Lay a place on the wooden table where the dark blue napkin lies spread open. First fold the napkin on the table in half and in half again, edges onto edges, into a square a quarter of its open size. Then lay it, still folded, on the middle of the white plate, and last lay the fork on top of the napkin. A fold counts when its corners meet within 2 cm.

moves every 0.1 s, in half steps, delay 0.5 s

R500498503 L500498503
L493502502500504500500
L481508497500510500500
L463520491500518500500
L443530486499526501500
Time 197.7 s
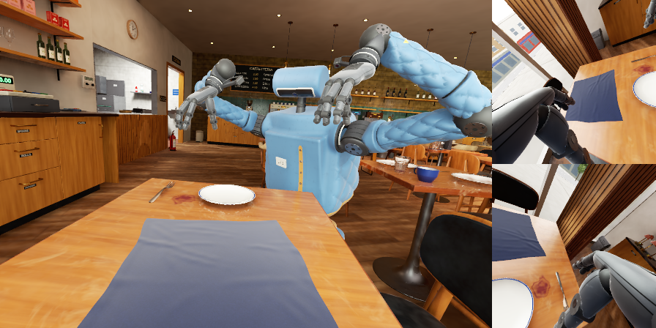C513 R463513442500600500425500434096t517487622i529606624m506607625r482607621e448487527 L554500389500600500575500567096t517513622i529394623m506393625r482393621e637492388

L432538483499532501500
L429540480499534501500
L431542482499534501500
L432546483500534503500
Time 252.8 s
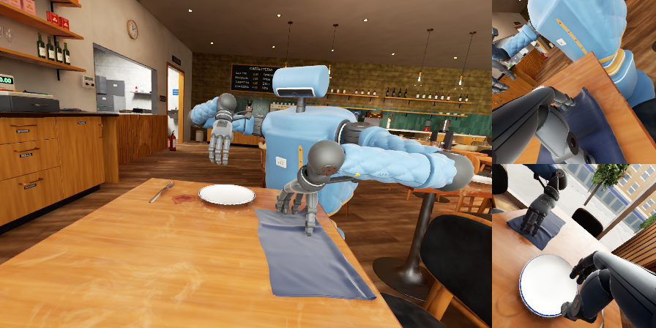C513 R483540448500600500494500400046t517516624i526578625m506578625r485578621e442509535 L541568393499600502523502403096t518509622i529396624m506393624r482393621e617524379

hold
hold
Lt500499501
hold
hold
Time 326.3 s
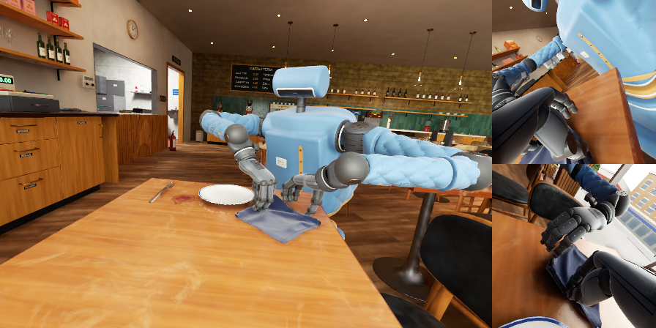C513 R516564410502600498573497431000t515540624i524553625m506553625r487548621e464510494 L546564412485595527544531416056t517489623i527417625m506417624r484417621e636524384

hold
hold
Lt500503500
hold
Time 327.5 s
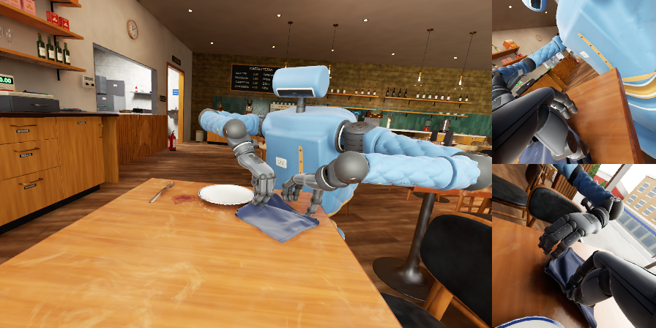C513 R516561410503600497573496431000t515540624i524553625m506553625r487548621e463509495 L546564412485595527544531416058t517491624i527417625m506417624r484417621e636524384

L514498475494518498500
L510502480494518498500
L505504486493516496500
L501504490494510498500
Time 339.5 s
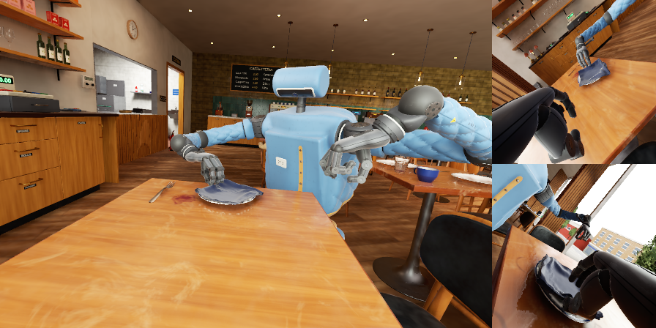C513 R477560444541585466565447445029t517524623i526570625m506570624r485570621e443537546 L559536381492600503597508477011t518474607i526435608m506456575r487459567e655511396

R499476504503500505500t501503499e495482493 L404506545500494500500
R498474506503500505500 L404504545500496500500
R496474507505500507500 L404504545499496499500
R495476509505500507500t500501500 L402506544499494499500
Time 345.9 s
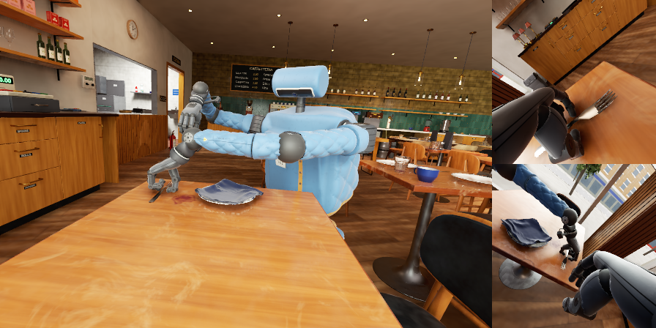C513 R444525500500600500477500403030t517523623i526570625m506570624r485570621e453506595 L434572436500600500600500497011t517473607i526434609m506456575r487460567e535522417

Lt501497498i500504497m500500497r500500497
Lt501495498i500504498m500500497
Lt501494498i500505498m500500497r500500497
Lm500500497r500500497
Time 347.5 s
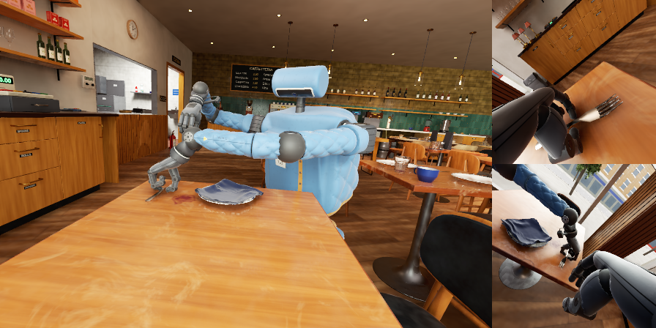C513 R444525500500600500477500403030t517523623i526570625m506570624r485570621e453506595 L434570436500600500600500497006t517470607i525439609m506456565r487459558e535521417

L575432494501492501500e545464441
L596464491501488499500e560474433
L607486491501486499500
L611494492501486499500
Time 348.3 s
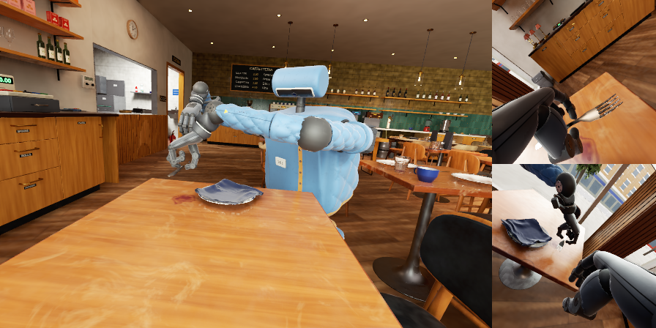C513 R444525500500600500477499403030t517523623i526570625m506570624r485570621e453506595 L453549434499600500600501504007t517470607i525439609m506455563r486457556e546510402

L573532496501492499500e548512476
L540548498
L514546499
L504532501
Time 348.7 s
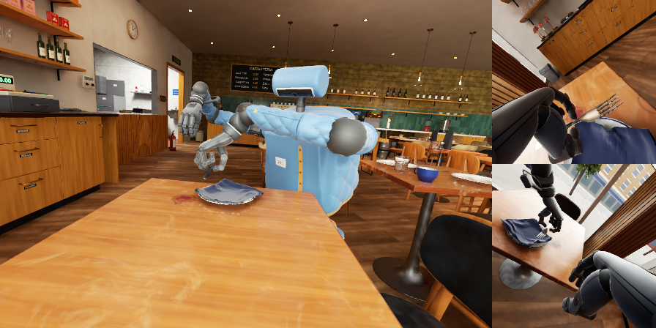C513 R444525500500600500477499403030t517523623i526570625m506570624r485570621e453506595 L480550432499600500599501516007t517470607i525439609m506455563r486457556e566510387

L504516501501500499500
hold
hold
hold
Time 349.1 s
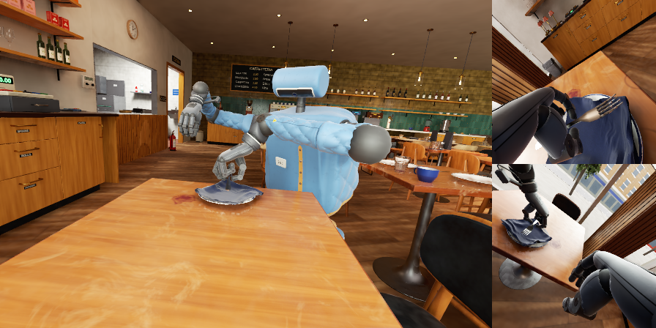C513 R444525500500600500477500403030t517523623i526570625m506570624r485570621e453506595 L490557431499600500598501520007t517470607i525439609m506455563r486457556e573512383

hold
hold
L500498500
L499498501
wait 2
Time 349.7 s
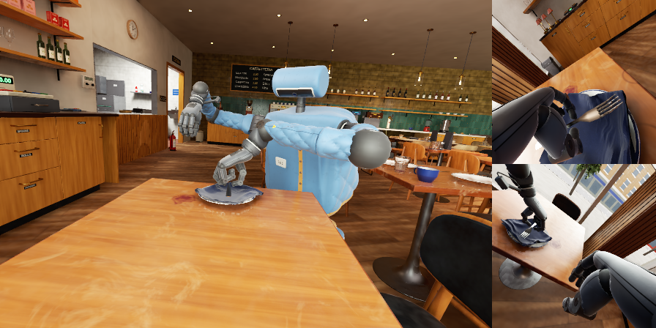C513 R444525500500600500477500403030t517523623i526570625m506570624r485570621e453506595 L490561432500600501598500520007t517470607i525439609m506455563r486457556e573515383

hold
L503500500499494501500
L503504500499490501500
L503508500499484499500
L503512500499480499500
L504514501500484500500
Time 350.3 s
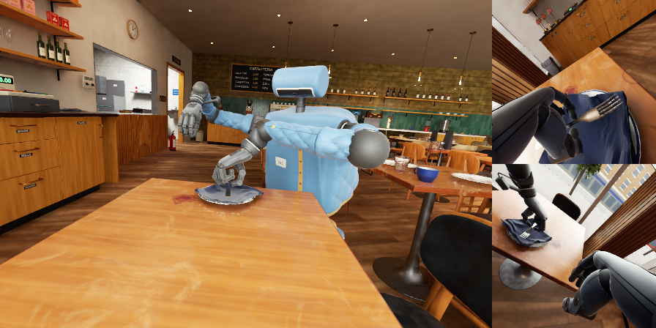C513 R444525500500600500477500403030t517523623i526570625m506570624r485570621e453506595 L490561432500600501598500520007t517470607i525439609m506455563r486457556e573515383

L504514501499492501500
L501510501499496501500
L503506503500498500500
hold
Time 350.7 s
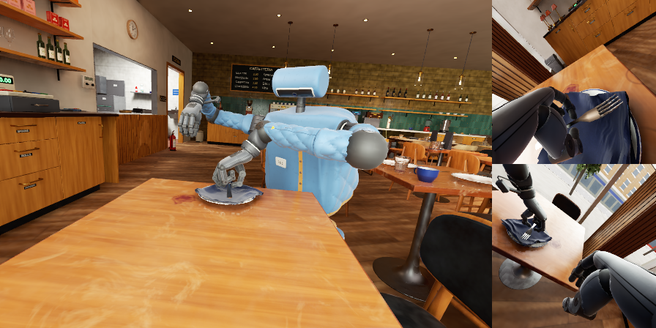C513 R444525500500600500477500403030t517523623i526570625m506570624r485570621e453506595 L490562432500600500596500527007t517470607i525439609m506455563r486457556e571516384

hold
hold
Lt501497499i500503498
Lt499500500i500501500
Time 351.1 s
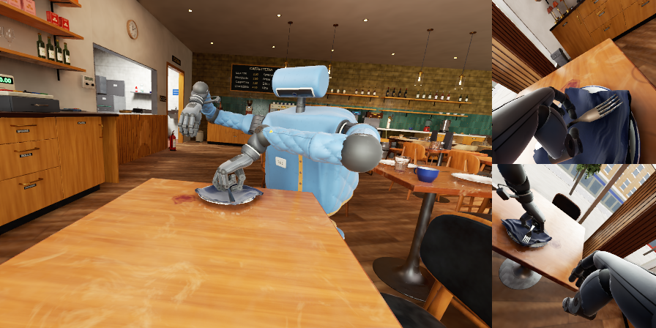C513 R444525500500600500477500403030t517523623i526570625m506570624r485570621e453506595 L490566432500600499594501535007t517470607i525439609m506455563r486457556e570518385

Lt500501500i500499500
Lt500502500i500498500
Lt500505501i500494500m500501503r500501503
Lt500509501i501490500m500500506r500501505
Lt500507501i501491500m500500506r500501505
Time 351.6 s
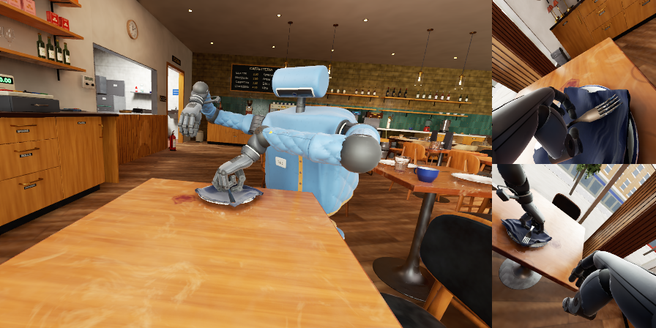C513 R444525500500600500477500403030t517523623i526570625m506570624r485570621e453506595 L490566432500600499594500535007t517470607i525439609m506455563r486457556e570518385

Lt501504500m500500506r500501505
Lm500500505r500501505
Lm500501505r500501504
Lr500501503
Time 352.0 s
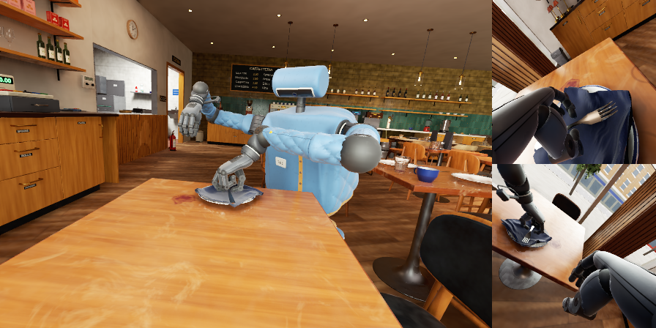C513 R444525500500600500477500403030t517523623i526570625m506570624r485570621e453506595 L490566432500600499594500535012t517474608i526435609m506456565r486458557e570518385

hold
hold
Lr500500501
hold
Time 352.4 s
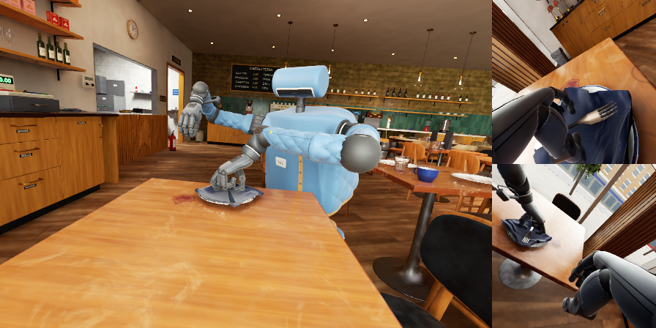C513 R444525500500600500477500403030t517523623i526570625m506570624r485570621e453506595 L490566432500600499594500535021t518479608i526428609m506456573r487459565e570518385

hold
L503494500
L503486500
L503472500
L503460500e500474500
L506454500
R503498500 L511452499
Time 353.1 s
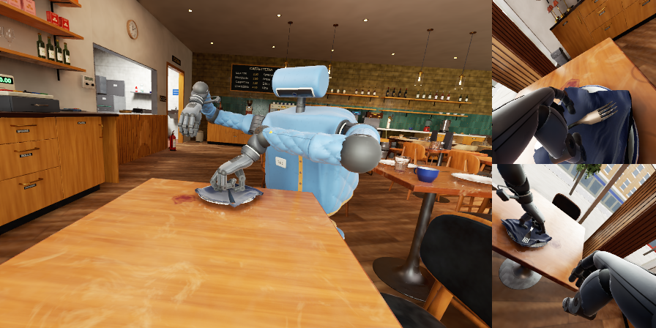C513 R444525500500600500477500403030t517523623i526570625m506570624r485570621e453506595 L490566432500600499594500535021t518480608i526428609m506457575r487460567e570518385

L530450500
L552442498
L568438496
L576442495
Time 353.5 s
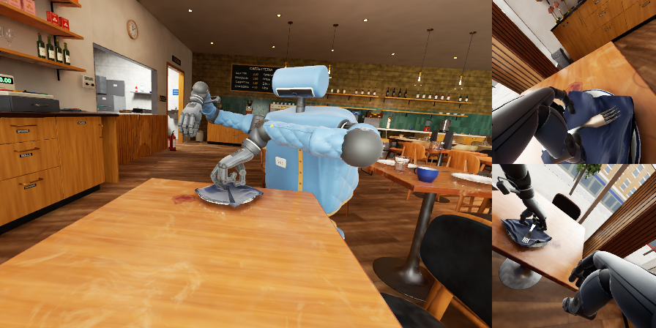C513 R444525500500600500477499403030t517523623i526570625m506570624r485570621e453506595 L490558432500600499594500535021t518480608i526428609m506457575r487460567e570513385

L582446495e561468485
L581446497
L569454497
L551466497
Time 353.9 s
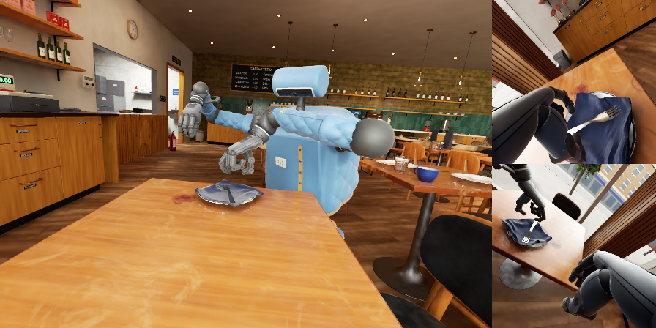C513 R444526500500600500477500403030t517523623i526570625m506570624r485570621e453506595 L498548431500600499594501535021t518480608i526428609m506457575r487460567e574509383

L531480498
L513490501
hold
hold
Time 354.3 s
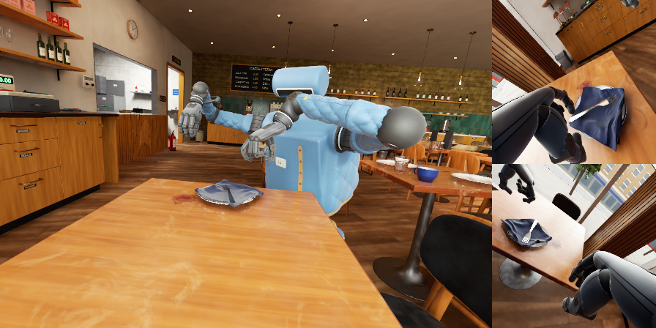C513 R444525500500600500477500403030t517523623i526570625m506570624r485570621e453506595 L515537430499600499594501535021t518480608i526428609m506457575r487460567e587502380

hold
hold
hold
hold
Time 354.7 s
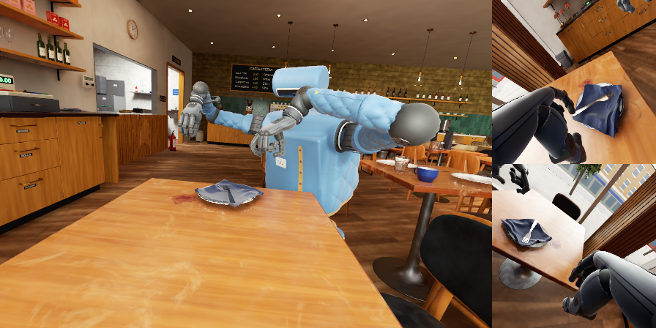C513 R444525500500600500477500403030t517523623i526570625m506570624r485570621e453506595 L520534430500600499594501535021t518480608i526428609m506457575r487460567e593500379

hold
hold
hold
hold
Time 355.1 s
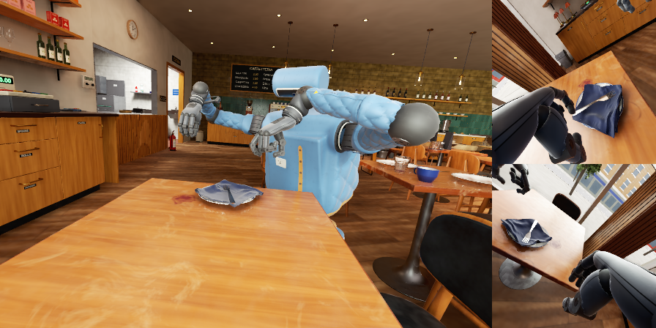C513 R444525500500600500477500403030t517523623i526570625m506570624r485570621e453506595 L520534430500600499594500535021t518480608i526428609m506457575r487460567e593500379

hold
hold
hold
hold
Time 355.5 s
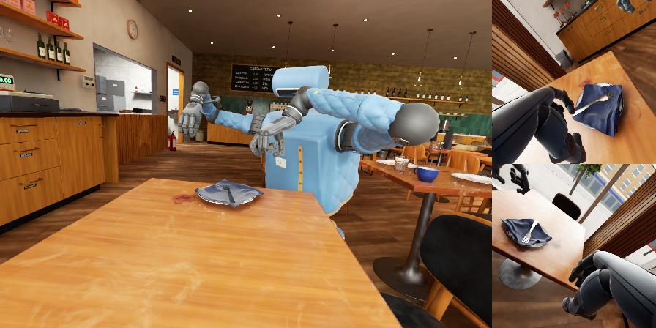C513 R444525500500600500477500403030t517523623i526570625m506570624r485570621e453506595 L520534430500600499594500535021t518480608i526428609m506457575r487460567e593500379

done
